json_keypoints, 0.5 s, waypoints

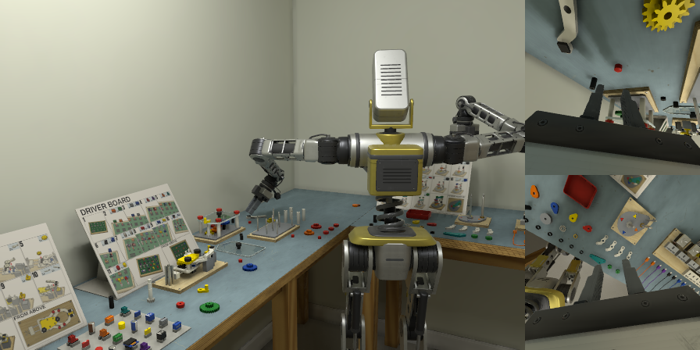R 353 -352 321, 0 0 -100, 38 -92 0, 33. L 371 566 59, -30 57 -77, -89 -45 1, 29. Base. Camera -1736 277 629, 98 10 -19, 10 -99 -2
{"right": {"points": [353.3, -352.4, 440.9, 342.9, -328.0, 321.0, 363.1, -376.7, 320.9]}, "left": {"points": [406.4, 497.3, 151.3, 349.0, 554.7, 59.6, 392.9, 577.0, 59.3]}, "base": [0.0, 0.0, 0.000]}

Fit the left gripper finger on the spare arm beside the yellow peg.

{"right": {"points": [352.9, -352.3, 441.1, 342.6, -327.9, 321.1, 362.8, -376.6, 321.1]}, "left": {"points": [379.2, 499.2, 191.9, 368.6, 565.5, 89.4, 416.6, 554.9, 89.4]}, "base": [-0.3, 0.0, 0.000]}
